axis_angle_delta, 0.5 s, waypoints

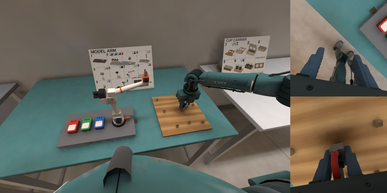R 493 -309 46, 0 0 -100, 0 -100 0, 24. L 310 420 248, 0 0 -100, 52 -85 0, 55. Base. Head -10 45. Camera 109 -14 557, 70 -12 -71, -17 -99 0

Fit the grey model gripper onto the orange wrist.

right position: -0.6 5.8 16.2; rotation: 0.00 0.00 -1.00 24.5; gripper: 2.1
left position: 0.0 0.0 0.0; rotation: -0.82 0.36 -0.45 0.1
base: 0.0 0.0 0.0
